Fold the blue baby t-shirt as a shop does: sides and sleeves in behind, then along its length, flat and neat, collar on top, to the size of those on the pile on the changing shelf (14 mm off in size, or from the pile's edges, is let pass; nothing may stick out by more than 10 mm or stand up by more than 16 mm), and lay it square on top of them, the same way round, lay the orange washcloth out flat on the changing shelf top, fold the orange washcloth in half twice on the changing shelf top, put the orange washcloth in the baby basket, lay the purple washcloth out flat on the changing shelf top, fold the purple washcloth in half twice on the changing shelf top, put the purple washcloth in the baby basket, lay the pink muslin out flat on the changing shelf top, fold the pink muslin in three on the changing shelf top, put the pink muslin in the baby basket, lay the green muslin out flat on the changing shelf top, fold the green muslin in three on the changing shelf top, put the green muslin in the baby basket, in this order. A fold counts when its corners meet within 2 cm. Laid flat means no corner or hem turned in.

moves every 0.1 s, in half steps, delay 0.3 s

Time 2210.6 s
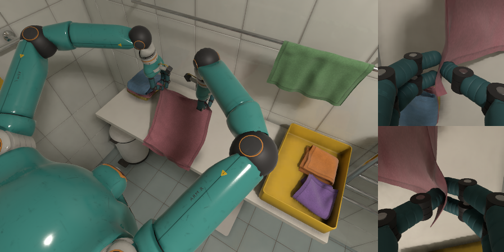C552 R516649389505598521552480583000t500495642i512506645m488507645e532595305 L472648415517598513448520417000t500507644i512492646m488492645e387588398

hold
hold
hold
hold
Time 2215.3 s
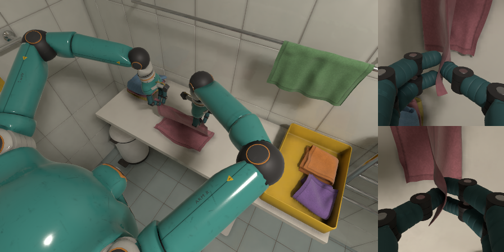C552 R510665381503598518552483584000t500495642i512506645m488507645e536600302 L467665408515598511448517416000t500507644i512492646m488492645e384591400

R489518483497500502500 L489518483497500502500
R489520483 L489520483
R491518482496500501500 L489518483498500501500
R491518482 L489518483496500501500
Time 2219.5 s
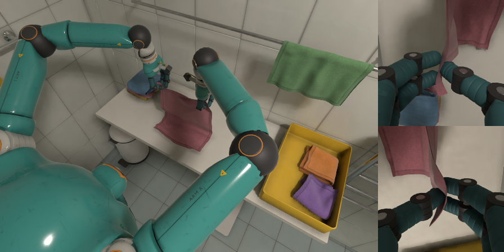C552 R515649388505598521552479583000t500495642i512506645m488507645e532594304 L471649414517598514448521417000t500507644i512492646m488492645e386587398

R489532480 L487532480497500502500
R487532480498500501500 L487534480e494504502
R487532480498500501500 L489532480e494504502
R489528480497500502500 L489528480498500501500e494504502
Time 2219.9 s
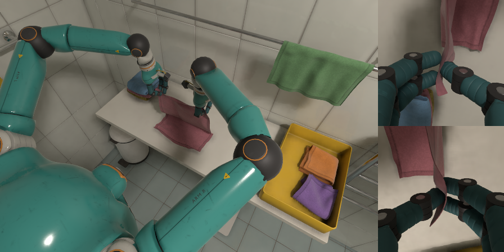C552 R512655384504598520552481583000t500495642i512506645m488507645e535596303 L469654411516598513448519417000t500507644i512492646m488492645e384589399

R489528480497500502500 L488528482496500501500e494504502
R489526483497500502500 L488526482496500501500e494504502
R489524483497500502500 L488524482497500502500e495508504
R491524482497500502500 L489524483497502502500e498510504
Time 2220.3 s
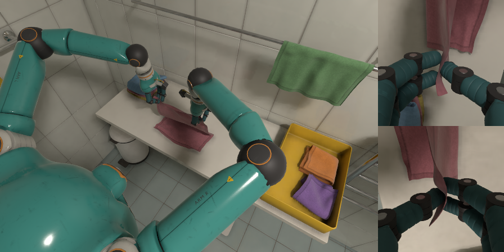C552 R510661380503598518552483583000t500495642i512506645m488507645e536598301 L466661406515598511448518416000t500507644i512492646m488492645e383590400

R491522482497500502500 L490522485497500502500
R489524483497500502500 L489524483497500502500
R489524483497500502500 L489524483497500502500
R489522483497500502500 L489522483496500501500
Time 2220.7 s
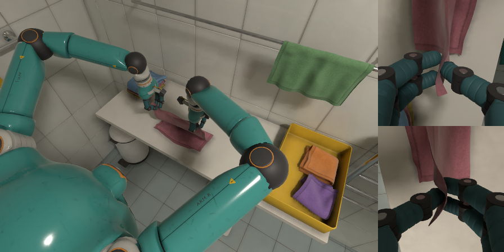C552 R508666377502599517553485584000t500495642i512506645m488507645e537599300 L464666403514599509447515416000t500507644i512492646m488492645e382591400

R491520482496500501500 L489522483496500501500
R492518483496500501500 L490520485497500502500
R494512489 L494512489
hold
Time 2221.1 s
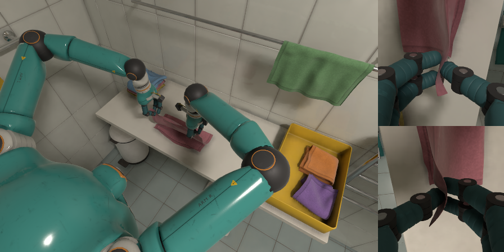C552 R505671373500599514553488584000t500495642i512506645m488507645e538601300 L461671399513599506447512416000t500507644i512492646m488492645e382592401

hold
hold
R505508509494500505500 L505510509492500503500
R510518515487500510500 L508518517486500508500
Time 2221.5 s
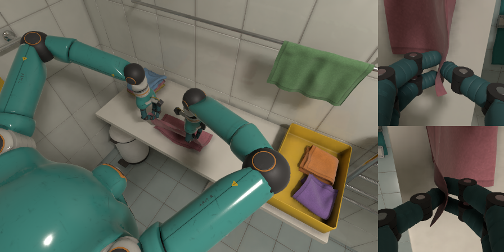C552 R504674371500599512553489584000t500495642i512506645m488507645e539602299 L460673397511599505447511416000t500507644i512492646m488492645e382593401

R511524520486500508500 L511524520486500508500
R511522520488500507500 L512522518488500507500
R512520518489500506500 L512520518489500506500
R512520518489500506500 L511520520489500506500
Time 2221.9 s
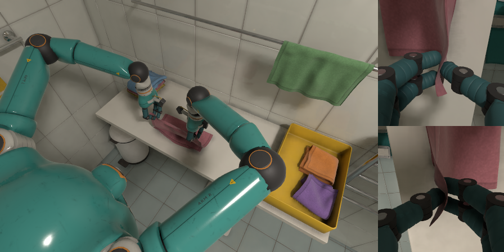C552 R505676373495600507553497585000t500495642i512506645m488507645e538604302 L461676399508600499447503415000t500507644i512492646m488492645e384596402

R512520518489500506500 L511520520489500506500
R512522521491500507500 L511520520491500507500
R512522521491500507500 L512520521491500507500
R513520520489500506500 L512522521489500506500
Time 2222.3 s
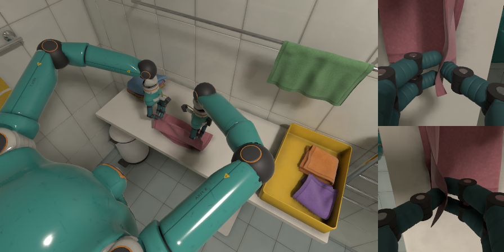C552 R508681377490599497553508584000t500495642i512506645m488507645e534611309 L464681403502599489447492415000t500507644i512492646m488492645e390602403

R513522520491500505500 L512522521491500505500
R513524520492500503500 L512522521494500505500
R513524520492500503500 L513522520494500505500
R513522520495500504500 L513522520495500504500
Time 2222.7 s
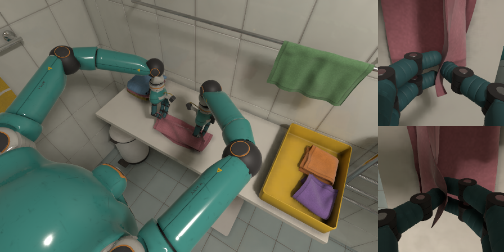C552 R511686381485598490553517583000t500495642i512506645m488507645e529616315 L467686408498598482448483416000t500507644i512492646m488492645e397608403

R513522520495500504500 L512522521495500504500
R512520518494500502500 L509520518495500504500
R508520517496500501500 L507520515495500504500
R507518512498500501500 L506518513
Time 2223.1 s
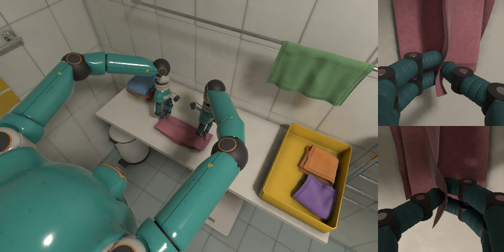C552 R513690385482597486552522583000t500495642i512506645m488507645e525621319 L469690411495597478448478417000t500507644i512492646m488492645e402613402

R507516509498500501500 L506516511498500501500
R506514508 L506514508
hold
R501502502
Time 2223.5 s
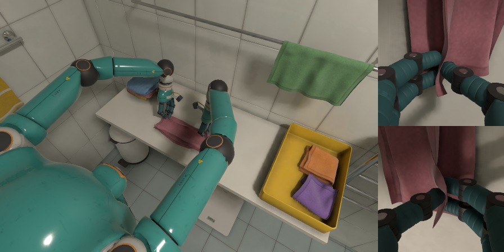C552 R515694388480596483552525582000t500495642i512506645m488507645e516627326 L471694415493596475449474418000t500507644i512492646m488492645e409619400

L498500501500500500500
hold
hold
R498492497 L496492495502500499500
R494484489503500498500 L494484489503500498500
